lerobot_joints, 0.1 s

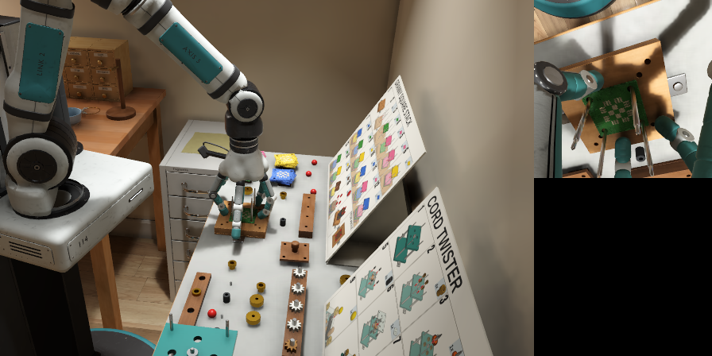R joints -32 7 129 0 43 1, 389 211 34, 0 0 -100, 85 52 0, 68, tips 0 -42 146, 107 -35 134, 25 34 146, -25 34 147, -105 -34 136. Torso joints 539. Base. Camera 748 -686 658, -28 82 -49, 94 34 3
{"j1.pos": -32.4, "j2.pos": 6.9, "j3.pos": 129.4, "j4.pos": 0.3, "j5.pos": 43.4, "j6.pos": 0.7, "grip.pos": 43, "thumb_x.pos": 0.0, "thumb_y.pos": -41.9, "thumb_z.pos": 146.5, "index_x.pos": 107.3, "index_y.pos": -34.7, "index_z.pos": 133.9, "middle_x.pos": 24.5, "middle_y.pos": 34.1, "middle_z.pos": 146.4, "ring_x.pos": -24.7, "ring_y.pos": 34.0, "ring_z.pos": 146.6, "little_x.pos": -105.1, "little_y.pos": -33.7, "little_z.pos": 135.9, "t1.pos": 538.7, "forward.pos": 0.0, "left.pos": 0.0, "turn_left.pos": 0.0}

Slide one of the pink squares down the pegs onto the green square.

{"j1.pos": -32.4, "j2.pos": 6.9, "j3.pos": 129.4, "j4.pos": 0.3, "j5.pos": 43.4, "j6.pos": 0.7, "grip.pos": 43, "thumb_x.pos": 0.0, "thumb_y.pos": -42.0, "thumb_z.pos": 146.4, "index_x.pos": 111.6, "index_y.pos": -36.3, "index_z.pos": 130.2, "middle_x.pos": 24.0, "middle_y.pos": 33.6, "middle_z.pos": 146.3, "ring_x.pos": -24.2, "ring_y.pos": 33.3, "ring_z.pos": 146.5, "little_x.pos": -111.9, "little_y.pos": -36.2, "little_z.pos": 130.2, "t1.pos": 538.7, "forward.pos": 0.0, "left.pos": 0.0, "turn_left.pos": 0.0}
